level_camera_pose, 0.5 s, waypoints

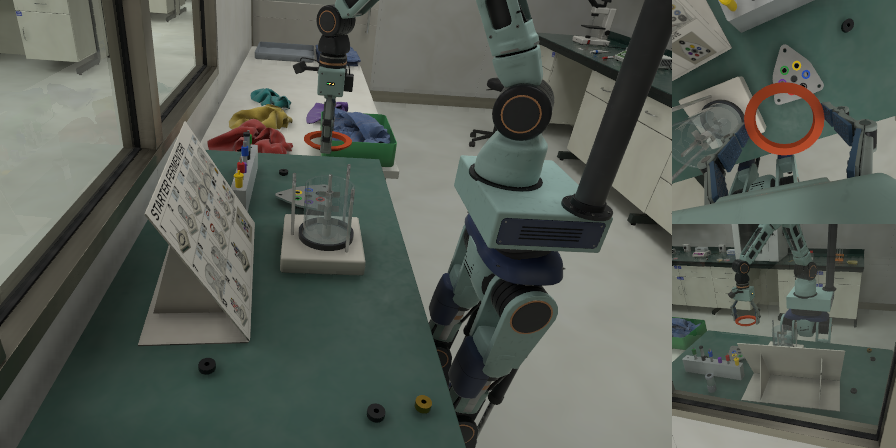R 12 439 1177, 0 100 1, 4 -1 100, 118. Base. Camera 642, 4 50 87, 100 -8 0
R503610544500600501504499600118 B500500500

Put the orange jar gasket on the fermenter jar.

R505601499500600500504500600105
